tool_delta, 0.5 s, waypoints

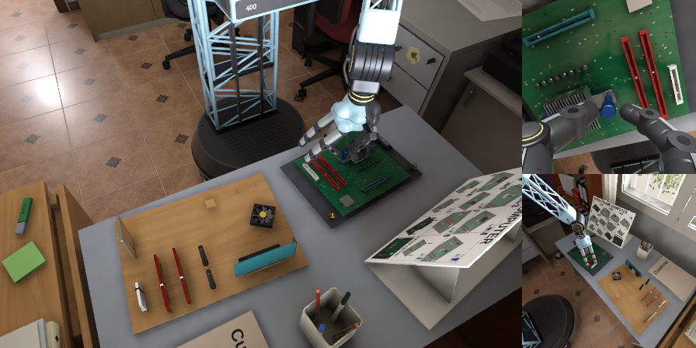R 227 728 647, -1 100 0, -99 -1 -15, 24, tips 0 -25 175, 30 118 162, 0 23 178, -30 117 163. Camera 1552, -1 79 61, 100 1 0

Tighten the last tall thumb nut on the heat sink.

R500500499500501386501t500500500i500506495m500500500r500506495
